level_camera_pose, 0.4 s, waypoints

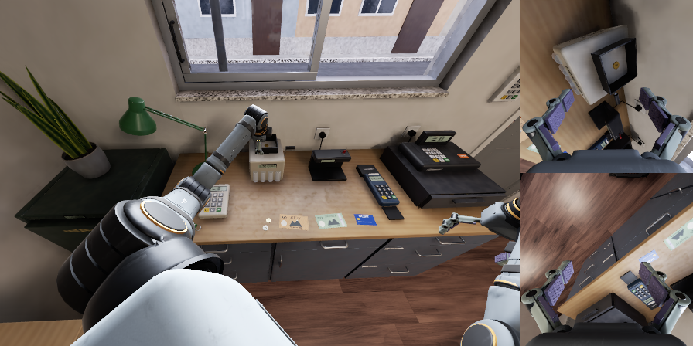R 558 482 199, 0 100 0, -73 0 68, 106. L 15 485 678, 13 82 56, 20 -57 80, 106. Camera 743, 0 71 70, 100 0 0
R639621300500600500427500568106 L504621420513582556520443580106

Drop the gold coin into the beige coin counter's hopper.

done
